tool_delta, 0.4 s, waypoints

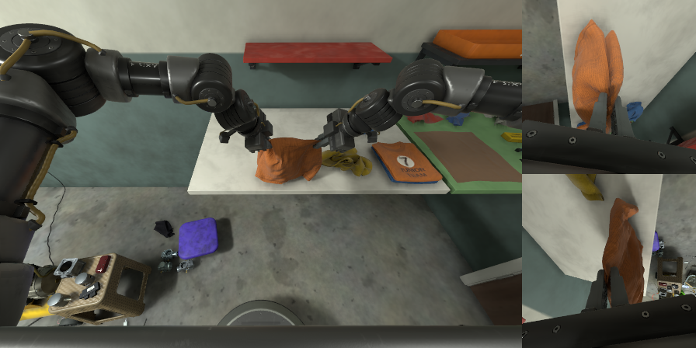R 185 394 479, -41 81 42, 1 46 -89, 7. L 24 391 477, 40 81 43, -1 -46 89, 9. Base. Head 0 49. Camera 1394, 0 75 66, 100 0 0

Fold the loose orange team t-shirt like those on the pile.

R481464454487500506498 L480534452513500494498 B500500500
